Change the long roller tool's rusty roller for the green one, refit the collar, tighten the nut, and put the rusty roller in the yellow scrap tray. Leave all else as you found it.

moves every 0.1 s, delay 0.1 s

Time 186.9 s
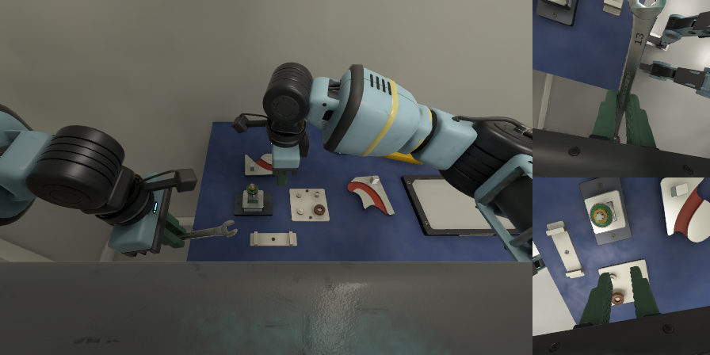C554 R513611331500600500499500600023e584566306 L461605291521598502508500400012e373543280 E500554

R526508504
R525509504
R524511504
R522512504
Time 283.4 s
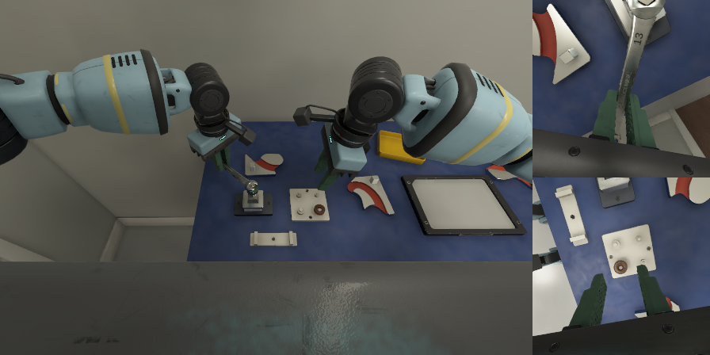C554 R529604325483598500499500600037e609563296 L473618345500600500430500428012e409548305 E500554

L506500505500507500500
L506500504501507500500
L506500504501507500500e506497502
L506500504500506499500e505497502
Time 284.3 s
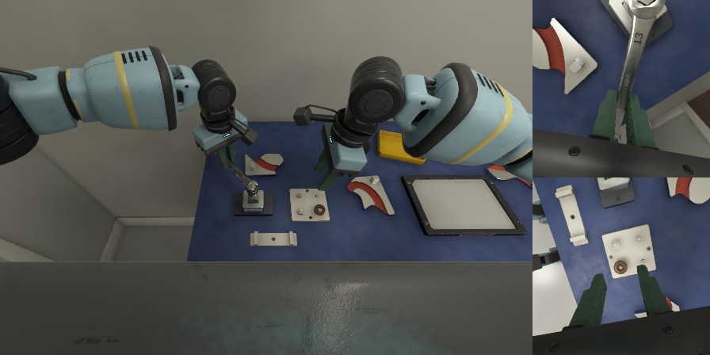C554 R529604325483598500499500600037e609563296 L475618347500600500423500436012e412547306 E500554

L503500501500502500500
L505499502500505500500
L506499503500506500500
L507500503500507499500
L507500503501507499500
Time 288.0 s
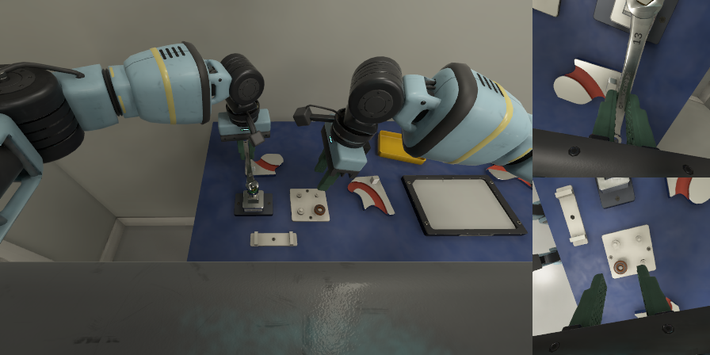C554 R529604325483598500499500600037e609563296 L488617352499600500401499488012e426548310 E500554

L510500499500508499500
L511500499499509499500
L511500499500509499500
L508500498500506499500
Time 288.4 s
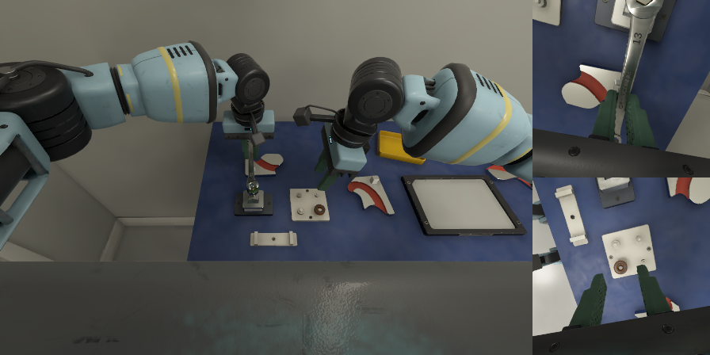C554 R529604325483598500499500600037e609563296 L490618353499600500400499499012e428548310 E500554

L506500498
hold
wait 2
L506500498500503499500
L508499498500505499500
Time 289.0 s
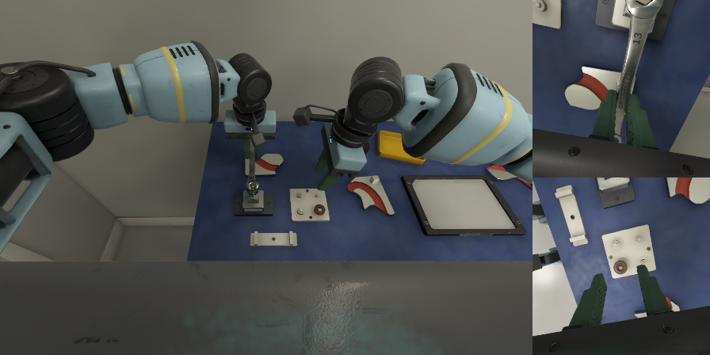C554 R529604325483598500499500600037e609563296 L491618353499600500400499500012e429549310 E500554

L510499498500507499500
L511499498500508499500
L511499498499508499500
L511499497499508499500
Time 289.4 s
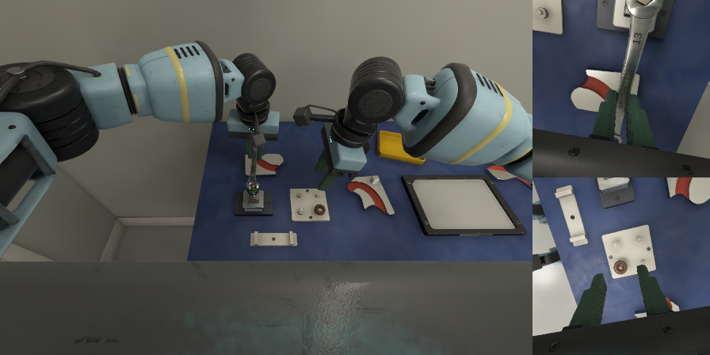C554 R529604325483598500499500600037e609563296 L493618353499600500400499509012e431549310 E500554

L511499497500508499500
L511499497500508498500
hold
hold
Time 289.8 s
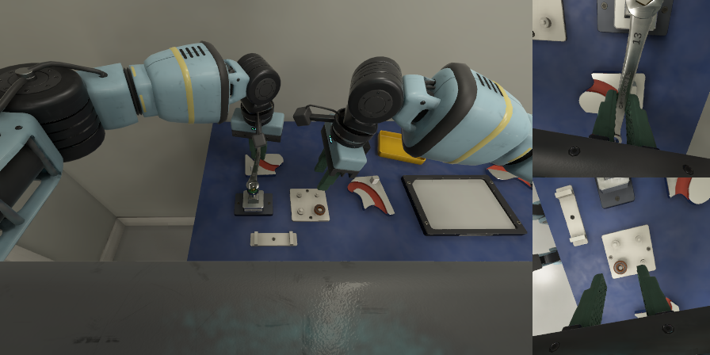C554 R529604325483598500499500600037e609563296 L495617353499600500401499517012e432549310 E500554

hold
hold
L506500498499502499500
hold
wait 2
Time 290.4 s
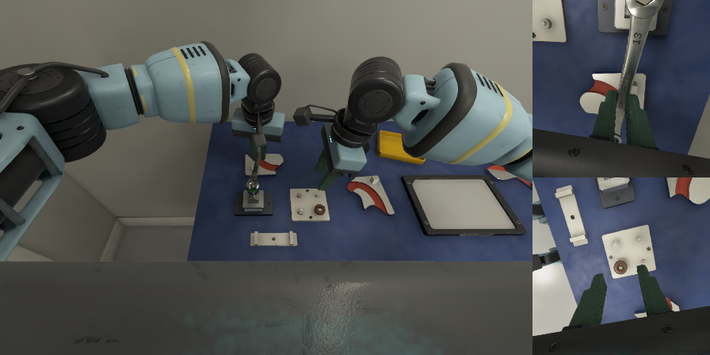C554 R529604325483598500499500600037e609563296 L495618353499600500401499517012e433549310 E500554

L507499497500504499500
L509499497500506499500
L510500496500507499500
L511500496499508499500
L512500495499509499500
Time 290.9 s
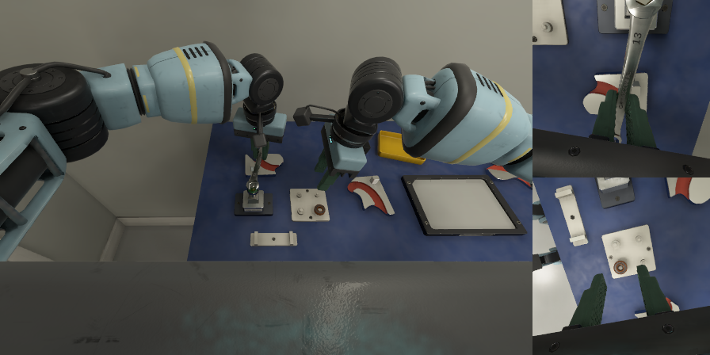C554 R529604325483598500499500600037e609563296 L496617352499600500403499523012e434549310 E500554

L512499495500509499500
L511500495500508498500
L509500495
hold
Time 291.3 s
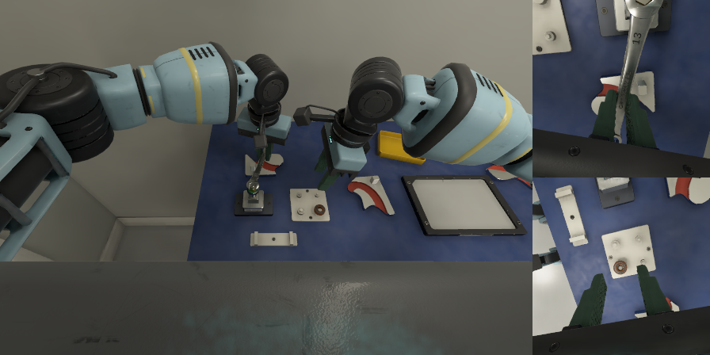C554 R529604325483598500499500600037e609563296 L499617352499600501405499532013e435549310 E500554

L507500496499503499500
hold
hold
hold
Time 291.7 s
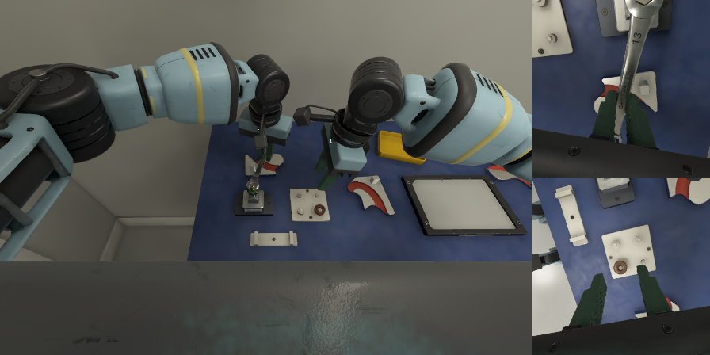C554 R529604325483598500499500600037e609563296 L499618352499600500405499533013e436549310 E500554

L505500497499500499500
L504500498
L502500499500499499500
L501500500500498499500
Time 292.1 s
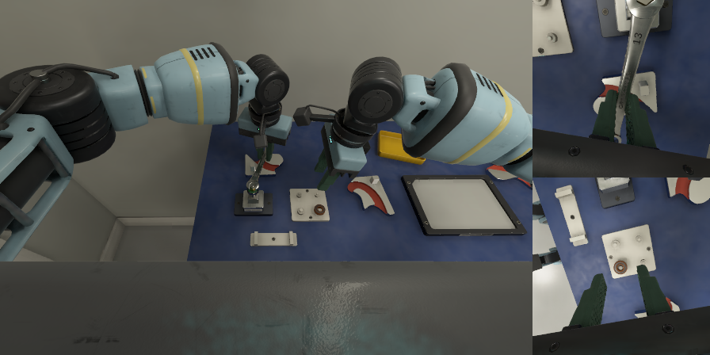C554 R529604325483598500499500600037e609563296 L499618352499600500405499530012e435550310 E500554

L501500501500497499500
L500500501
L500499501500498499500
hold
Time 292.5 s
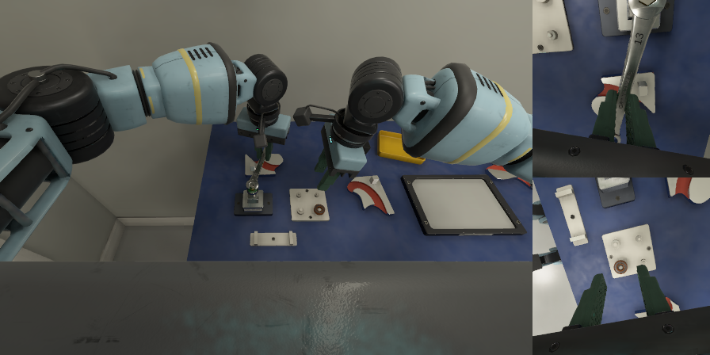C554 R529604325483598500499500600037e609563296 L498618352500600500404500528012e435550311 E500554

L501500501
hold
hold
L501499502
L500499503
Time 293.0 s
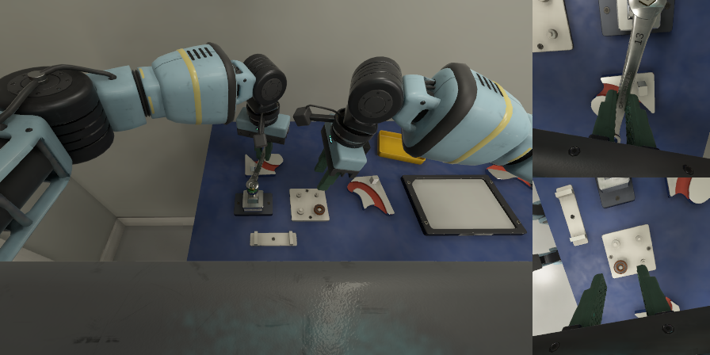C554 R529604325483598500499500600037e609563296 L498618352500600500404500527012e435550311 E500554

L500499505e502496501
L500499507
L501499508
L501499510
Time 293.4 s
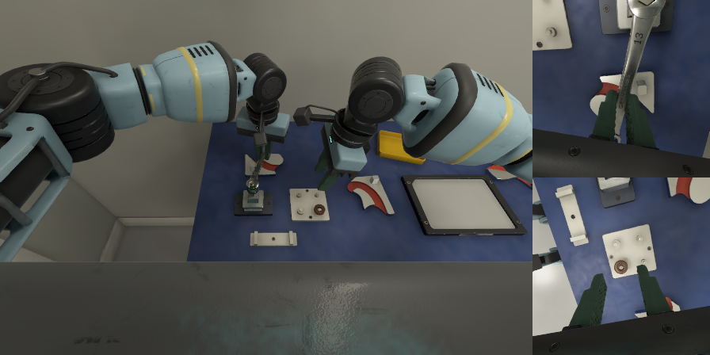C554 R529604325483598500499500600037e609563296 L498617353500600498404500527012e436549311 E500554

L500500500501500500500
hold
hold
hold
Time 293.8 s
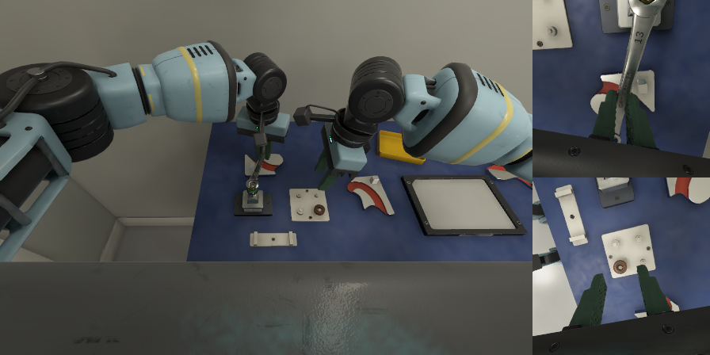C554 R529604325483598500499500600037e609563296 L498618353500600499404500527012e435549310 E500554

L500500500
hold
hold
hold
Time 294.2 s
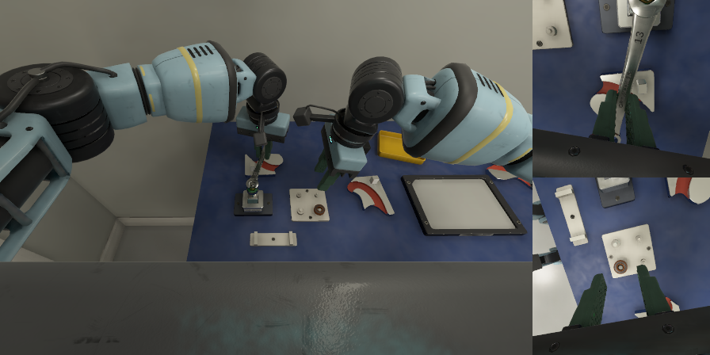C554 R529604325483598500499500600037e609563296 L498618353500600499404500527012e435549311 E500554

L499500500501499499500
L498499500501498499500
hold
L499500501500498500500
